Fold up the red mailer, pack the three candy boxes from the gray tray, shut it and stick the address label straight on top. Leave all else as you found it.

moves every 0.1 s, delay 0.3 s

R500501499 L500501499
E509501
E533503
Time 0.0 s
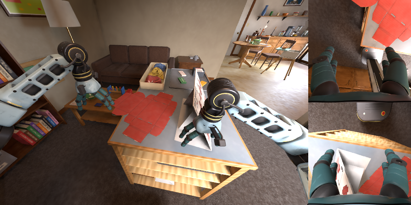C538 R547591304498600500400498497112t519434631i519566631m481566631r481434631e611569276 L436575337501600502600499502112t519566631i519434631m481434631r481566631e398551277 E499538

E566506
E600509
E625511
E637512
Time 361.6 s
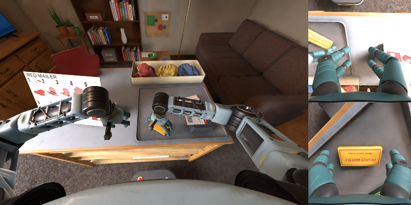C553 R509638311498600500415499553112t519426627i519574627m481574627r481426627e583583291 L462609300498598519400499494040t518528631i519472631m481472631r481528631e392571267 E497553

hold
hold
Rt500508504i500493504m500495503r500506503
hold
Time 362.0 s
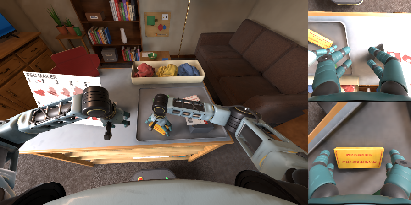C553 R509641312498600500415498553112t519426627i519574627m481574627r481426627e583584291 L462609300498598519400499494040t518528631i519472631m481472631r481528631e392571267 E497553

Rt500507503i500493503m500495503
Rt500505502i500494502m500494503r500504503
Rt500504501i500494501m500494502r500504502
Rt500506500i500494500m500495501r500504501
Ri500494500m500494500r500506500
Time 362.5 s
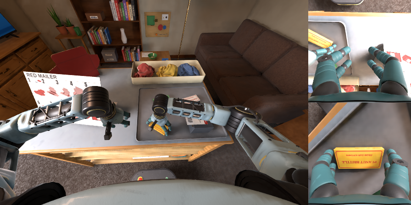C553 R509641312498600500415498553112t519433630i519568630m481570629r481431629e583584291 L462609300498598519400499494040t518528631i519472631m481472631r481528631e392571267 E497553

Rt500499500i500497500m500495500r500505500
Ri500500501m500497500r500505500
Rt500505501i500494501m500496501r500504501
Rt500511502i500487503m500489503r500511503
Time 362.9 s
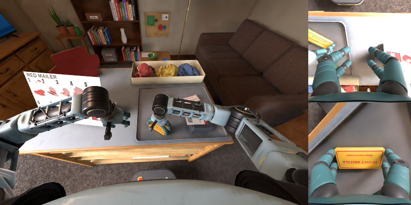C553 R509641312498600500415498553108t519438631i519562630m481563631r481436631e583584291 L462609300498598519400499494040t518528631i519472631m481472631r481528631e392571267 E497553

Rt500515502i500479503m500481504r500518504
Ri500478503m500479504r500520504
hold
hold
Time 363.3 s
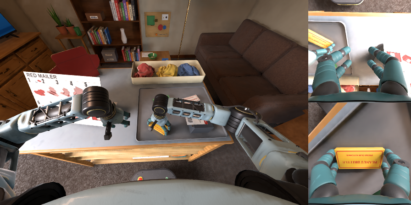C553 R509641312498600500415498553106t519439631i519561631m481562631r481438631e583584291 L462609300498598519400499494040t518528631i519472631m481472631r481528631e392571267 E497553

Rm500481504
hold
R500501500
hold
R500501500500500499500
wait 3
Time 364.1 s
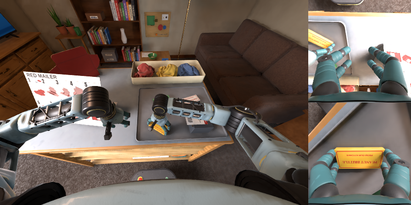C553 R509641312498600501415498553105t519440631i519561631m481561631r481439631e583584291 L462609300498598519400499494040t518528631i519472631m481472631r481528631e392571267 E497553

R500491501500499500500 L502503506499499500500t500512500i500489500m500489500r500512500
R500481503500497500500 L504506513499498500500t500524500i500477500m500477500r500524500
R500473508500494500500e500484509 L506510524498497500500t500533500i500467500m500467500r500534500
R501472513500491500500 L507513531497496499500t500536494i500463494m500463494r500537494
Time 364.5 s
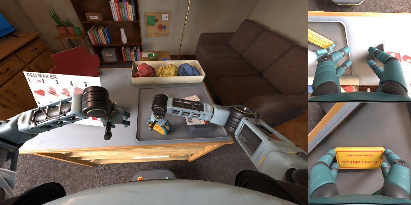C553 R509641312499600501415499553105t519440631i519561631m481561631r481439631e583584291 L462609300498598519400499494040t518528631i519472631m481472631r481528631e392571267 E497553

R504478519500487500500 L509515536497495499500t500530490i500468490m500468490r500532490
R507484523500484500500 L509515538497494499500i500479491
R510489527500482500500 L510515538497494499500m500489494
R512492530500481500500 L509515538497494499500
